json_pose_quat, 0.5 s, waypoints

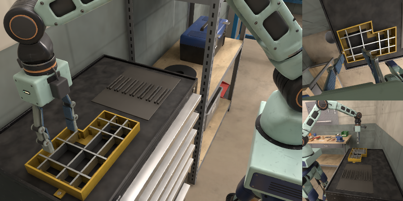R 537 268 142, 0 1 -100, -8 -100 -1, 70. Base. Camera 143 624 604, 32 -73 -61, -92 -39 -1
{"arm": {"position": [0.537, 0.268, 0.142], "rotation": [0.003, -0.999, 0.042, -0.002], "gripper": 0.070}, "base": [0.000, 0.000, 0.000]}

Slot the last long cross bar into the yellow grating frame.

{"arm": {"position": [0.493, 0.252, 0.178], "rotation": [0.001, -0.999, 0.042, 0.003], "gripper": 0.138}}
